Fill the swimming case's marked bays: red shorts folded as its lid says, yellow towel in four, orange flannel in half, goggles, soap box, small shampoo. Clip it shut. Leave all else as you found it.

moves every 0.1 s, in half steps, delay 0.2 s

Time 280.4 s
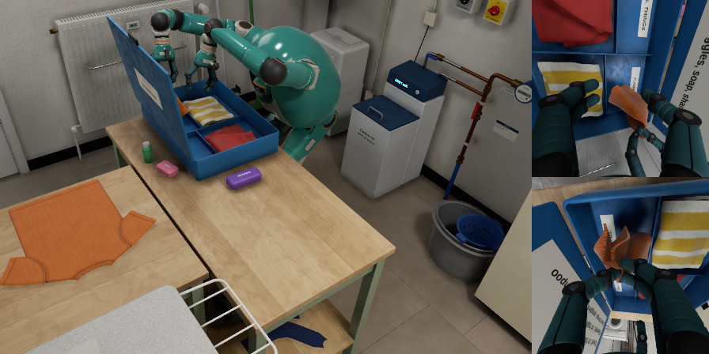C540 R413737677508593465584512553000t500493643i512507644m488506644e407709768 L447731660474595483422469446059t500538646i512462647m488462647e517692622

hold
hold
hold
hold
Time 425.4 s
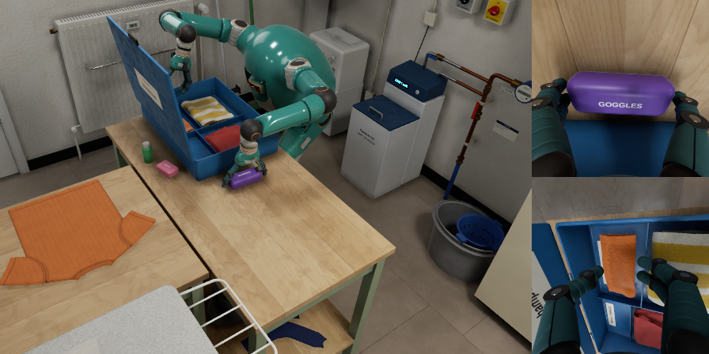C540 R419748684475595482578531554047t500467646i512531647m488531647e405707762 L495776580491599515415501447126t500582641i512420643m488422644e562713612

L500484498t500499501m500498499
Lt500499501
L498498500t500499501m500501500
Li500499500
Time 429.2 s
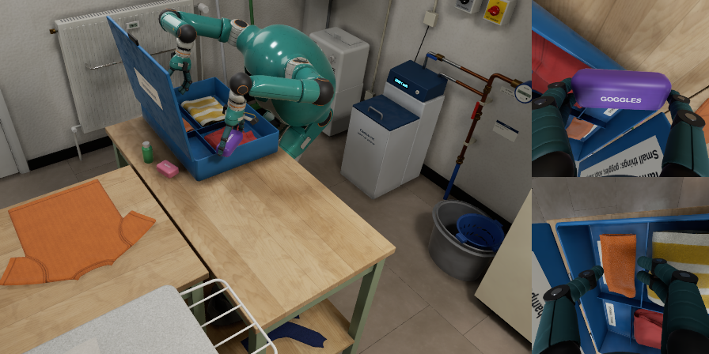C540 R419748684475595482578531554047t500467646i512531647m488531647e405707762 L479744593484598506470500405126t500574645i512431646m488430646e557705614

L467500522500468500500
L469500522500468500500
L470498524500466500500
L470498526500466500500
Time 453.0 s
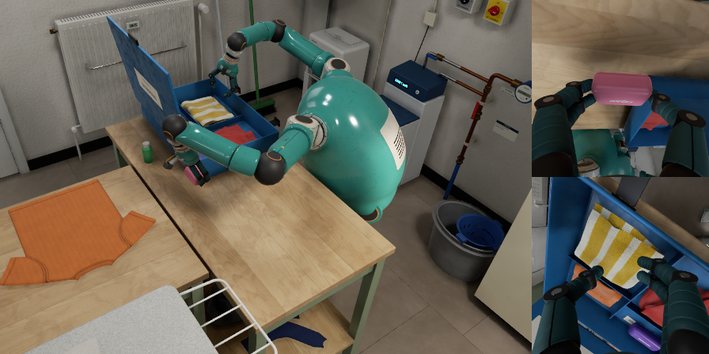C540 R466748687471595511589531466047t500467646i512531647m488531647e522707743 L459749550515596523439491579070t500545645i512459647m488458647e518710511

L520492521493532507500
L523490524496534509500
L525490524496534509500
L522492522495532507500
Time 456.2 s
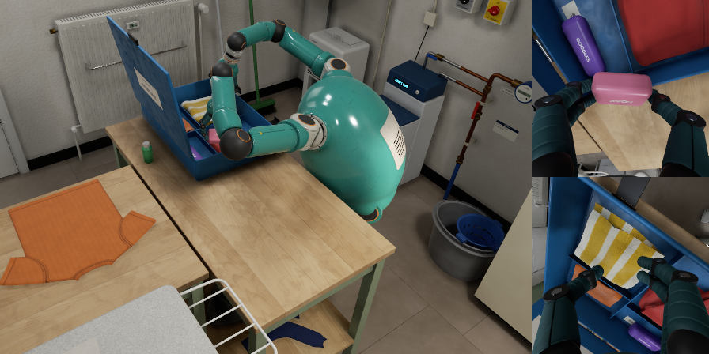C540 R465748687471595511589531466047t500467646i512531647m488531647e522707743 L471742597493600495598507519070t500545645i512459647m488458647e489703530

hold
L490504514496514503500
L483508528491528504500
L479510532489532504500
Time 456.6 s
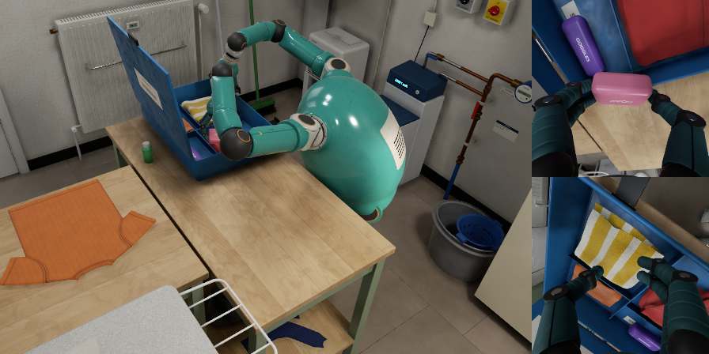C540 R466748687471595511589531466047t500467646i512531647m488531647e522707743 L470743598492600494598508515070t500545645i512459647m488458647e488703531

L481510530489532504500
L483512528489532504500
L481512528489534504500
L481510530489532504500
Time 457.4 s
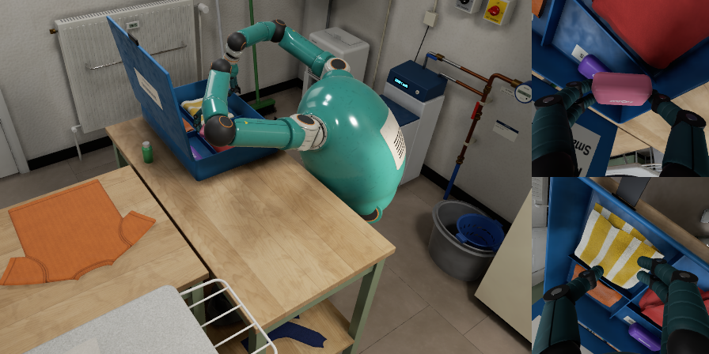C540 R465748687471595511589531466047t500467646i512531647m488531647e522707743 L461747611481597483593512466070t500545645i512459647m488458647e476702547

L481510528490532502500
L481510528488532502500
L485512527489532504500
L489522518487530506500
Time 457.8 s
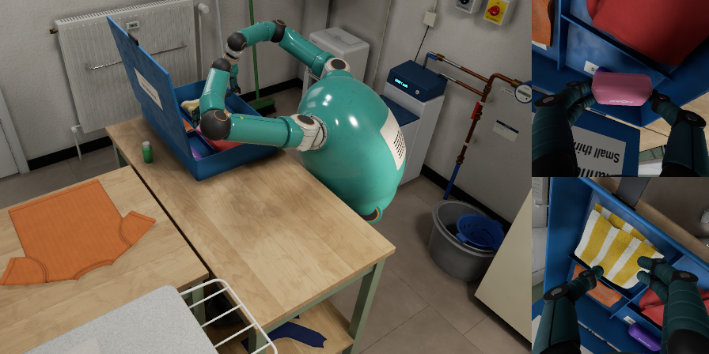C540 R466748687471595511589531466047t500467646i512531647m488531647e522707743 L457749617475595481582510444070t500545645i512459647m488458647e472702554

L491532508485526507500e492500522
L492538501483524507500e495494519
L492536501483524507500e495496517
L492538501483524507500e491506518
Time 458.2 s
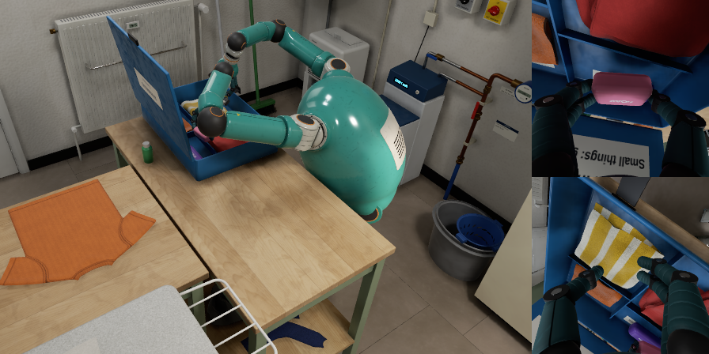C540 R465748687471595511589531466047t500467646i512531647m488531647e522707743 L455756619467591476569506427070t500545645i512459647m488458647e470703559

L494536501485522507500
L496522501491514504500
hold
L500500500
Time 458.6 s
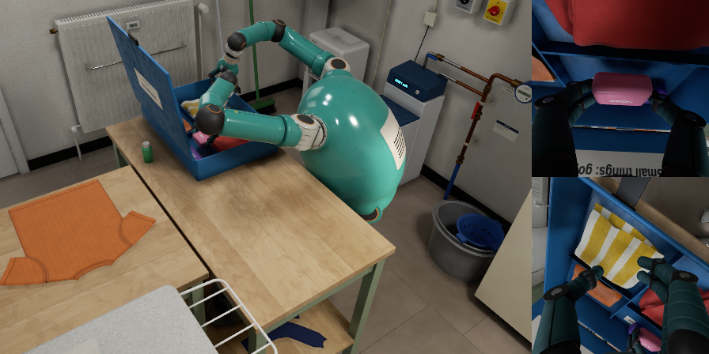C540 R465748687471595511589531466047t500467646i512531647m488531647e522707743 L453762620459587472557500418070t500545645i512459647m488458647e468704562

hold
L500502500
L500510500
L500520498
L500524498
L500524498
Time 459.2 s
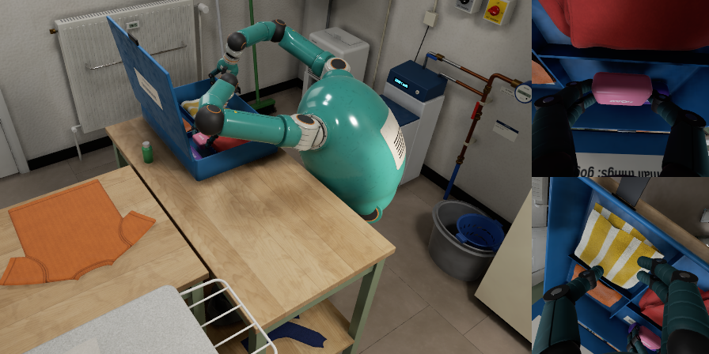C540 R466748687471595511589531466047t500467646i512531647m488531647e522707743 L453764620459587472557500418070t500545645i512459647m488458647e467705562

L498524498
L498524500
L500514500
hold
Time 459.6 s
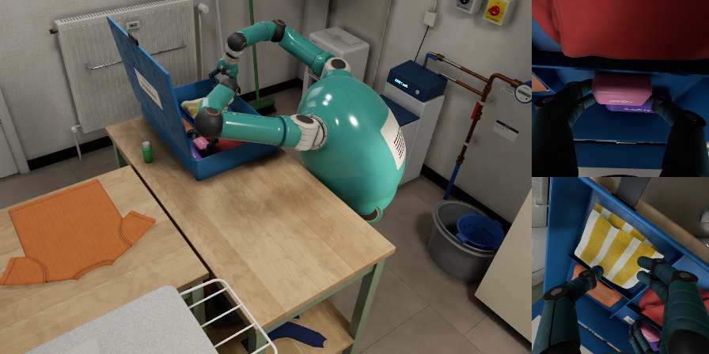C540 R466748687471595511589531466047t500467646i512531647m488531647e522707743 L453769619459587472557500418070t500545645i512459647m488458647e467708562

L500500500
hold
hold
L500502500
L502506500
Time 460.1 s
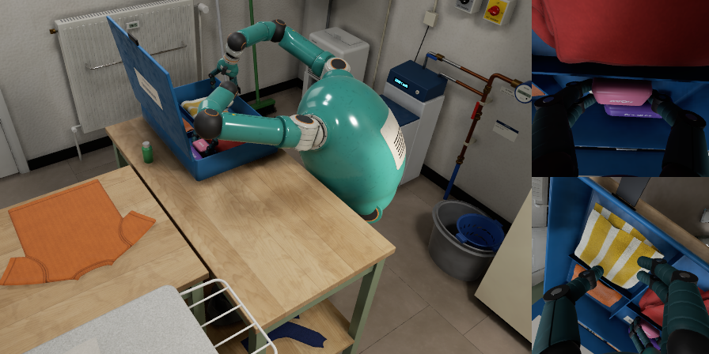C540 R466748687471595511589531466047t500467646i512531647m488531647e522707743 L453771619459587472557500418070t500545645i512459647m488458647e467708562

L502508502
L500506502
L500506500
L500506500
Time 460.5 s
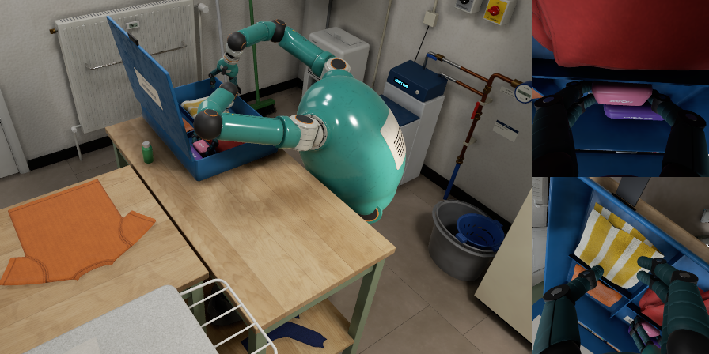C540 R466748687471595511589531466047t500467646i512531647m488531647e522707743 L453772619459587472557500418070t500545645i512459647m488458647e466709563

L500508500
L500508498
L500498498
hold
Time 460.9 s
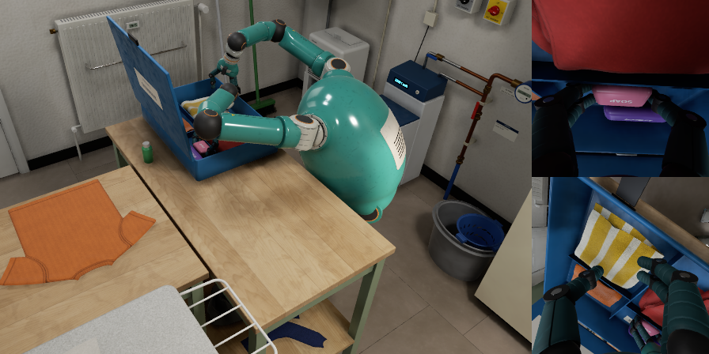C540 R466748687471595511589531466047t500467646i512531647m488531647e522707743 L453773619459587472557500418070t500545645i512458647m488458646e466709563

hold
hold
hold
hold
L498500500t500490500i500508500m500508500
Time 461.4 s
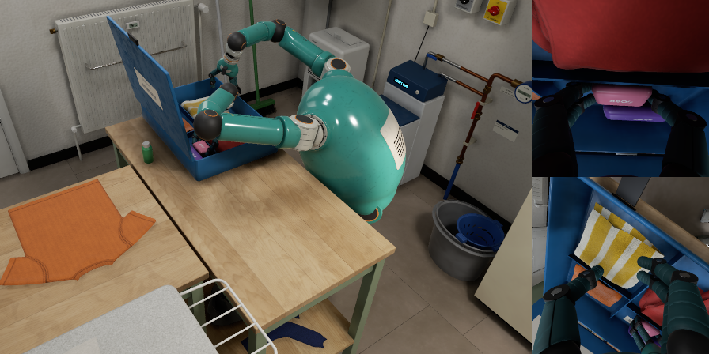C540 R466748687471595511589531466047t500467646i512531647m488531647e522707743 L453773619459587472557500418070t500545645i512458647m488458646e466709563

Lt500500501i500501500m500500501
L500500500500502500500t500501500i500499500m500499500
L500500500t500502500i500497500m500498500
Lt500503500i500496500m500496500
Lt500507500i500492500m500492500
Lt500505500
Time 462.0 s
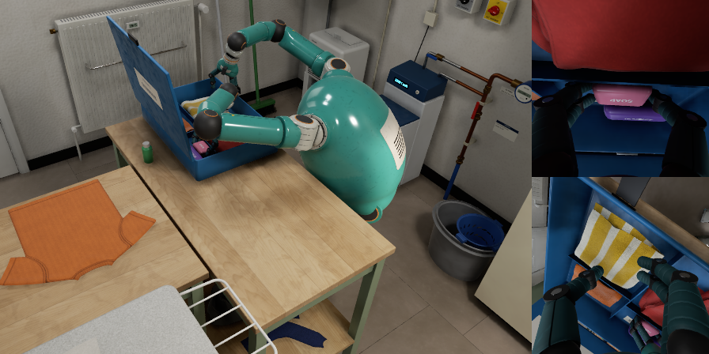C540 R466748687471595511589531466047t500467646i512531647m488531647e522707743 L453773619459587472556500417075t500548646i512456647m488456647e466709563

hold
L500496500
L500476502
L501454504
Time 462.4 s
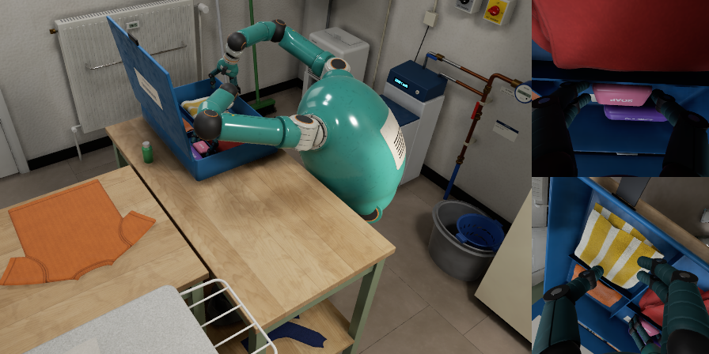C540 R466748687471595511589531466047t500467646i512531647m488531647e522707743 L453772619459587472556500417087t500553646i512449647m488449647e466709562

L502444502
L504446499e512466498
L502466500e510472500
L500488500
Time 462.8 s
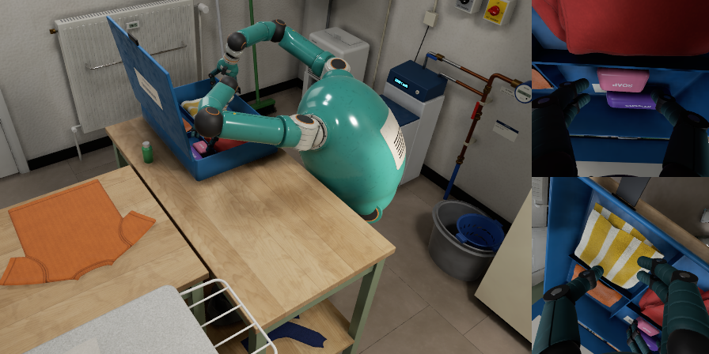C540 R466748687471595511589531466047t500467646i512531647m488531647e522706743 L453763620459587473556501417087t500553646i512449647m488448647e468704562

L500500498
hold
L502498500500498500500t500499500i500501500m500501500
L505484495506490497500
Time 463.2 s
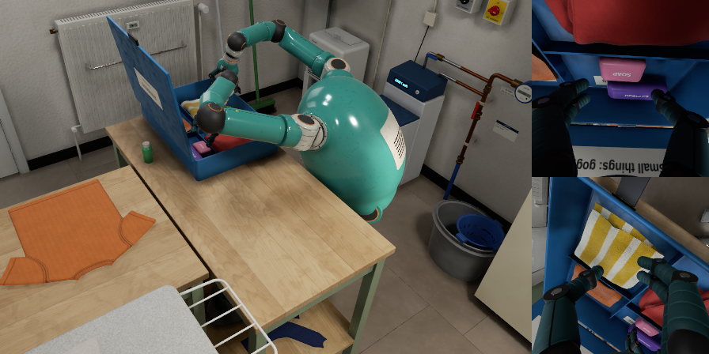C540 R465748687471595511589531466047t500467646i512531647m488531647e522707743 L453760620459587472556500417087t500553646i512449647m488448647e469702562

L508470490513480494500t500498500i500499500m500500499
L512466488517476491500t500495500i500502500m500503500
L514466487519476491500t500498500m500502500
L514468487519476491500t500496500i500504500m500505501
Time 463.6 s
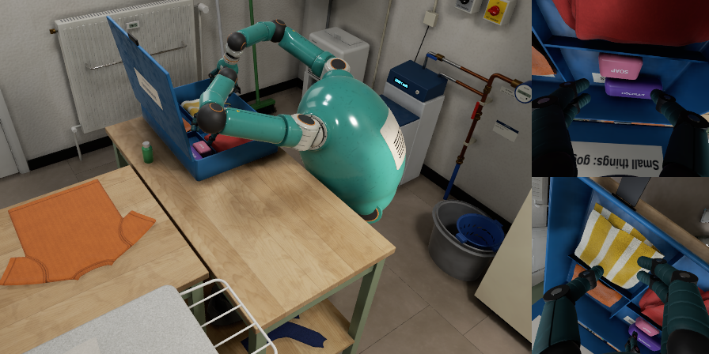C540 R466748687471595511589531466047t500467646i512531647m488531647e522707743 L455756618464590474564503423085t500551646i512449647m488449646e471701558

L514468487517476491500t500499500i500502500m500502500
L512466488517478491500t500497500i500503500m500504500
L514468485517476491500t500500499m500501500
L517480472517472493500t500497500i500504500m500504500
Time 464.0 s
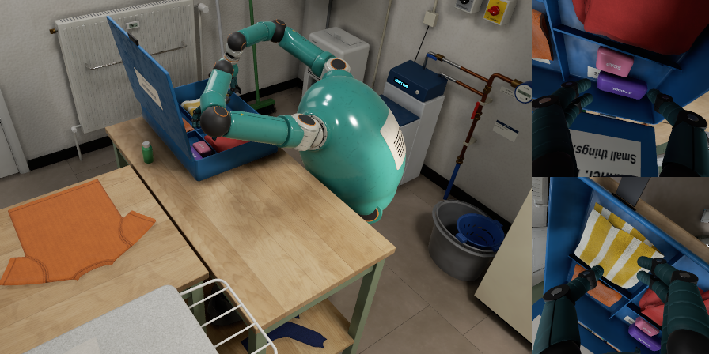C540 R466748687471595511589531466047t500467646i512531647m488531647e522707743 L458748615475595482578508438078t500547646i512452647m488453647e474699551

L518490456516468497500t500499500i500501500m500501500
L519494450514466497500t500498500i500503500m500503500
L521494449514466497500t500502500i500500499m500501500
L522494451514466497500t500499500i500501500m500500499
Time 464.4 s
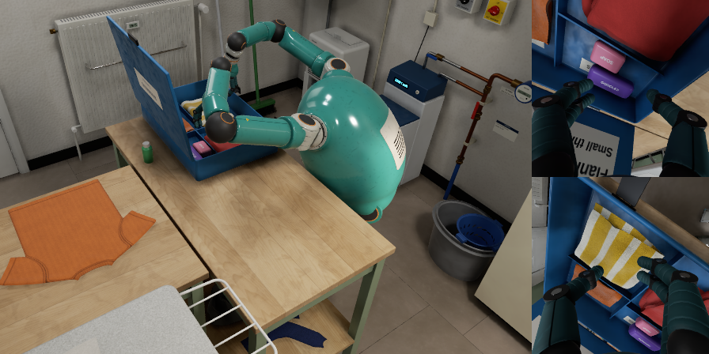C540 R466748687471595511589531466047t500467646i512531647m488531647e522707743 L462745609481598488589512455074t500546645i512455647m488455647e480700541

L521492449514466497500m500501500
L521492449514466497500t500495500i500503500m500503500
L523492447514466497500t500498500i500502500m500501500
L523490449516466497500t500496500i500504500m500504500
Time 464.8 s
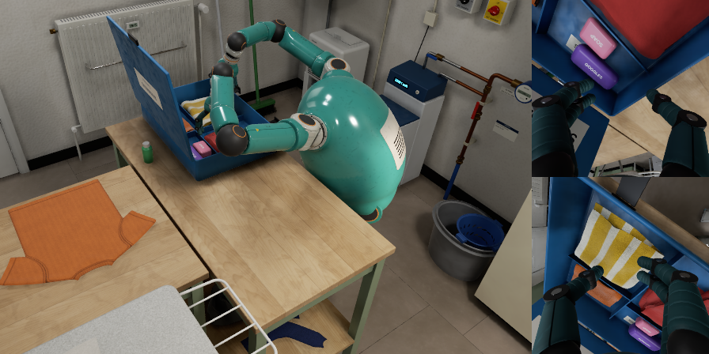C540 R466748687471595511589531466047t500467646i512531647m488531647e522707743 L467743597485599495598514484071t500544645i512456647m488457646e491703528

L524490451516466497500t500499500i500501500m500501500
L523492449514466497500i500501500
L519496448514468497500
L503500440516472499500
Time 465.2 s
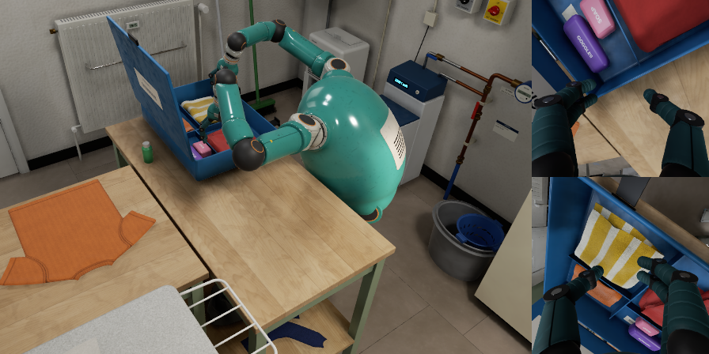C540 R466748687471595511589531466047t500467646i512531647m488531647e522707743 L472742587487599502599513507066t500542645i512459647m488459646e504707517

L486504435520478500500t500499500i500501500m500501500e574538462
L478506433522480500500
L478506433522482500500
L479506431520482498500i500501500
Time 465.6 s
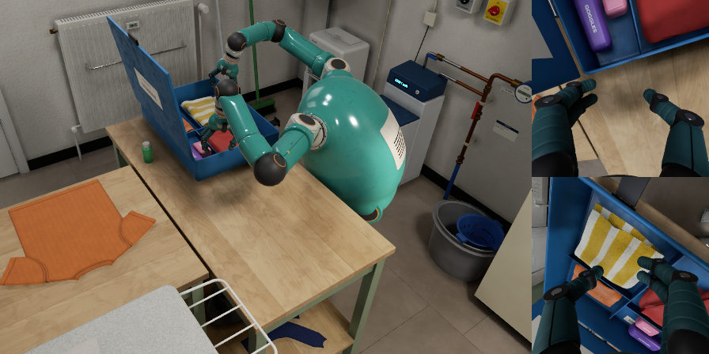C540 R466748687471595511589531466047t500467646i512531647m488531647e522707743 L471742575486598514596509528065t500541645i512459647m488460646e520714509

L479508431520480500500
L480506435520480500500e551530489
L477506439520482500500
L462512460521492504500
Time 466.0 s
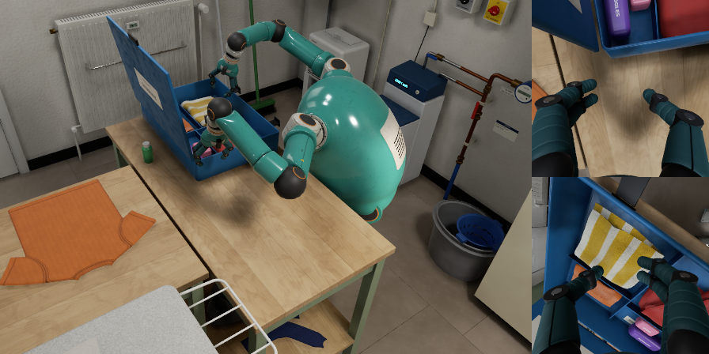C540 R466748687471595511589531466047t500467646i512531647m488531647e522707743 L467743560484595527591503542064t500541645i512460647m488460646e533720506

L444518484520504509500
L433522492520508511500
L431522492520510511500
L435522491520510511500e470508503
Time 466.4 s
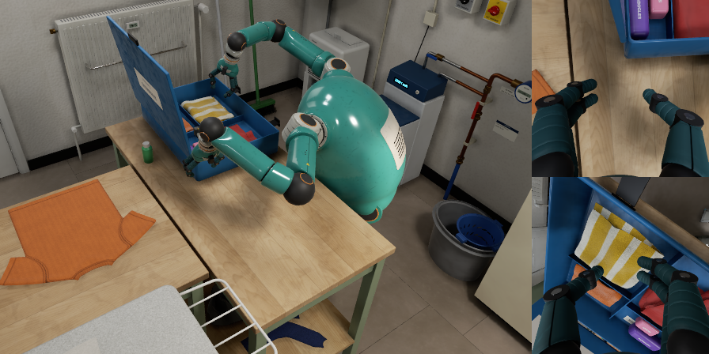C540 R466748687471595511589531466047t500467646i512531647m488531647e522707743 L455747553479588543590499544064t500541645i512460647m488460646e533722506

L435520491520508511500e466512504
L433522492520508511500e469502506
L435524498520508511500e467486508
L440522525518504509500e461484509
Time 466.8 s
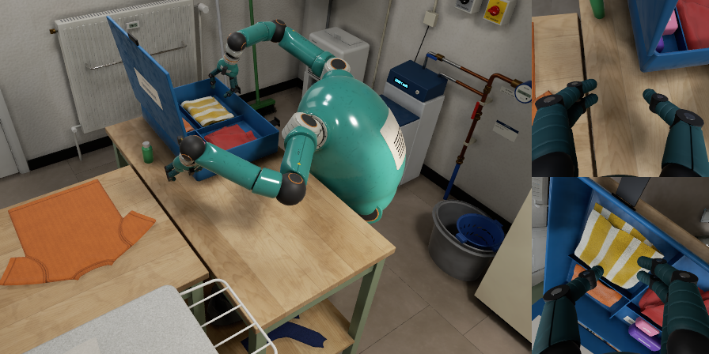C540 R466748687471595511589531466047t500467646i512531647m488531647e522707743 L443750552477580556592499539064t500541645i512460647m488460646e526723507

L445518553518500509500e463484511
L449518568516500507500e462484513
L451520568515500505500e458488516
L449512568518500507500e455480518
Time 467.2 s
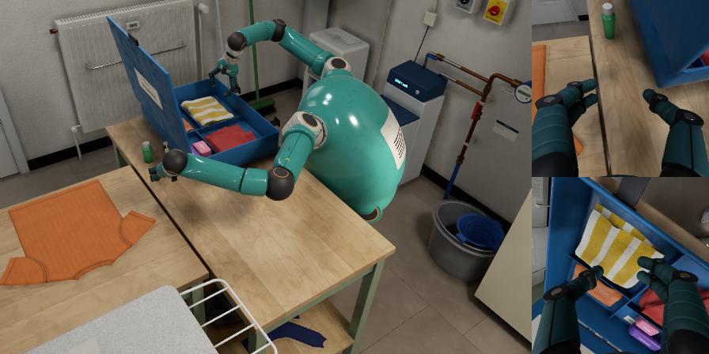C540 R466749687471595511589531466047t500467646i512531647m488531647e522707743 L430755559475570567593500536064t500541645i512460647m488460646e517720509

L452514560516498507500e457476520
L470510536509498504500
L490504512
hold
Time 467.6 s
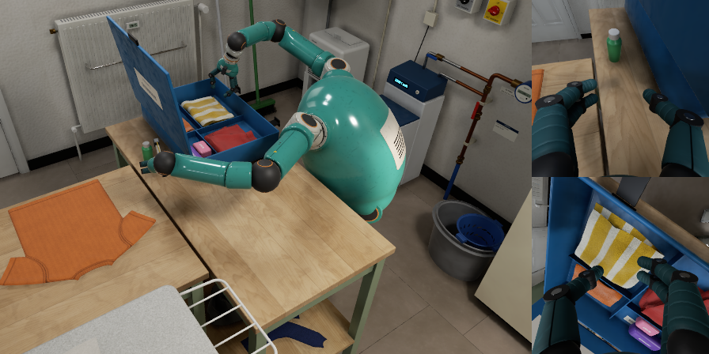C540 R465748687471595511589531466047t500467646i512531647m488531647e522707743 L420758573472561574593500536064t500541645i512460647m488460646e509715513

hold
L489506520
L479514540502498502500t500499500i500501500m500501500
L474518549
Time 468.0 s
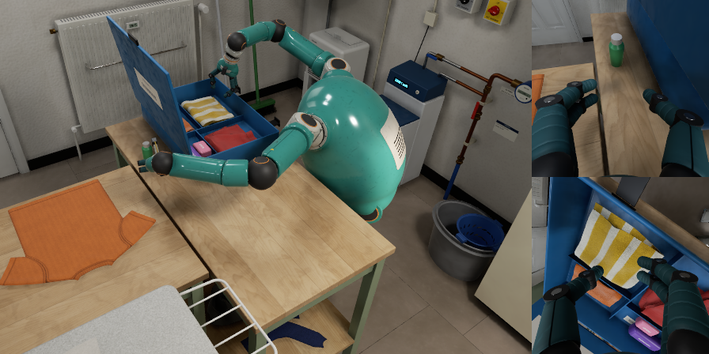C540 R466748687471595511589531466047t500467646i512531647m488531647e522707743 L419758573471560574593500536064t500541645i512460647m488460646e507715514

L476520549502498502500
L474518549502498502500
L472518550502496502500
L470516550
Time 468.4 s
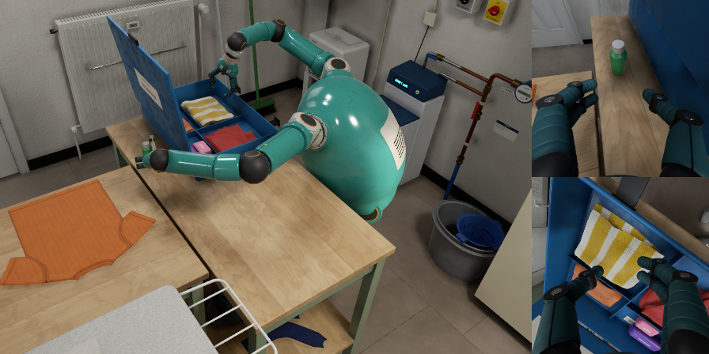C540 R466748687471595511589531466047t500467646i512531647m488531647e522707743 L414761584470559575593500537063t500540645i512460647m488461646e500712518

L472516548502498500500
L479514538502498500500e473502519
L485510529e480506514
L488512525t500499500i500501500m500501500
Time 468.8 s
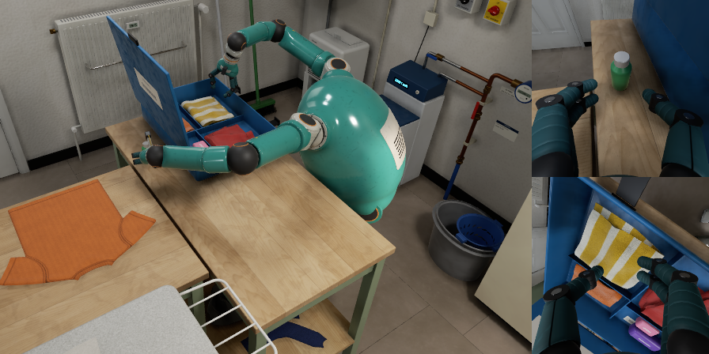C540 R466748687471595511589531466047t500467646i512531647m488531647e522707743 L408765594469558575592500539063t500540645i512460647m488461646e492710524

L487508527
L489512526t500496500i500503500m500503500
L488510525t500499500i500501500m500501500
L488510525i500501500
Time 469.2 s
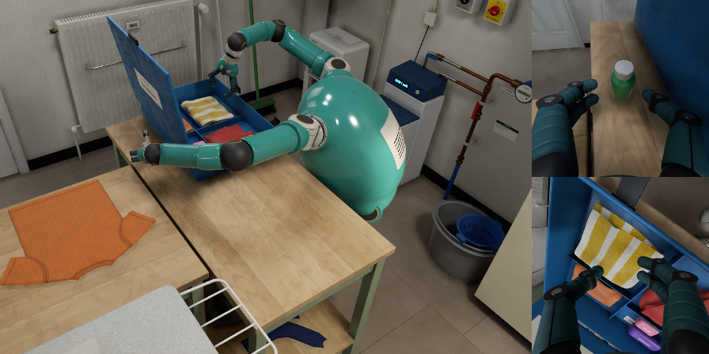C540 R466748687471595511589531466047t500467646i512531647m488531647e522707743 L405767600468557575592500539061t500539645i512461647m488461646e488711528

L490510524
L495506517
hold
hold
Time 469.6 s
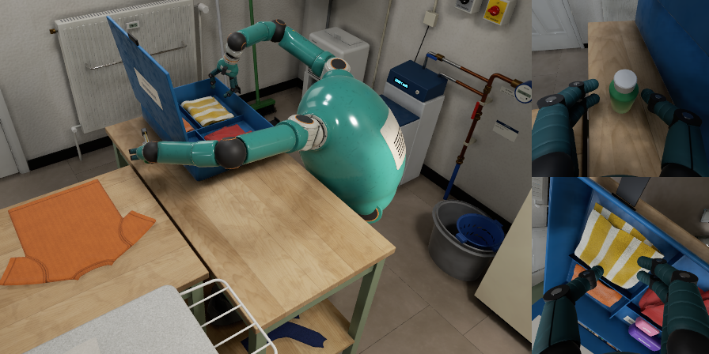C540 R465748687471595511589531466047t500467646i512531647m488531647e522707743 L402770605468558575592500539059t500538645i512462647m488462646e485711531

hold
L504500499t500496500i500504500m500504500
L508500499t500495500i500505500m500505500
L506500497t500495500i500505500m500505500
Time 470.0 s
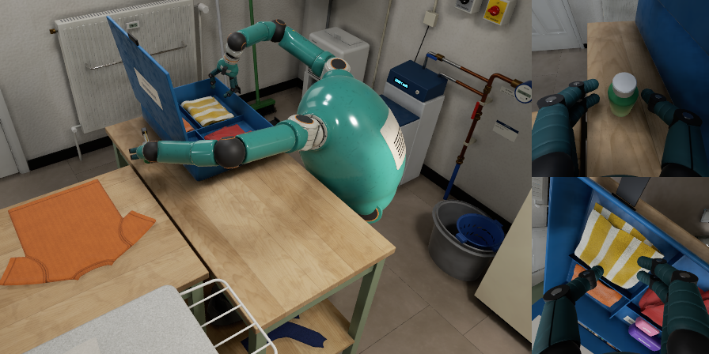C540 R465748687471595511589531466047t500467646i512531647m488531647e522707743 L403769605468557575592500539056t500537645i512464647m488464646e485711530

Li500502500m500502500
Lt500492498i500506499m500506499
L500500500t500497500i500503500m500502500
Lt500497500i500503500m500503500
